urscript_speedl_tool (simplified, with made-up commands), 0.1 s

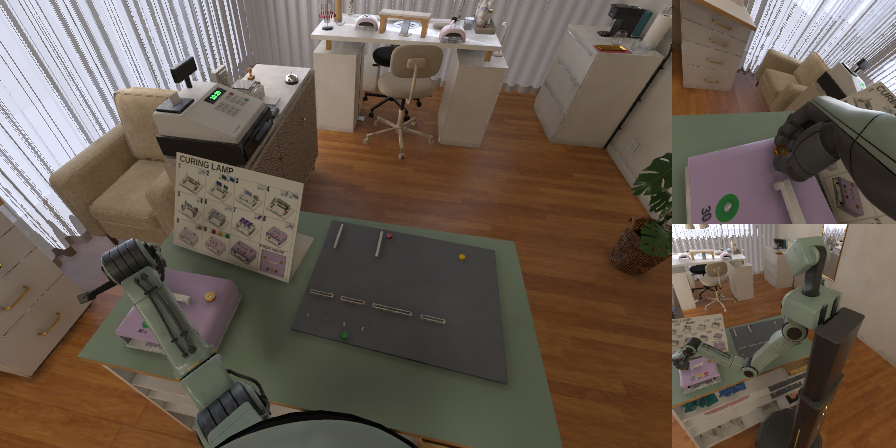R -468 707 468, -2 100 2, -53 -3 85, 15, tips 18 40 147, 32 74 150, 8 74 149, -13 50 68. Base. Camera 816, 0 72 70, 100 0 0

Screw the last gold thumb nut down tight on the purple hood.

speedl(in_tool([0.004, 0.006, 0.002, -0.03, -0.06, 1.34]), a=5)
rq_move(254)
set_thumb([0.000, 0.000, 0.000])
set_index([0.000, 0.000, 0.000])
set_middle([0.000, 0.000, 0.000])
set_ring([0.000, 0.009, -0.003])
set_base([0.000, 0.000, 0.00])
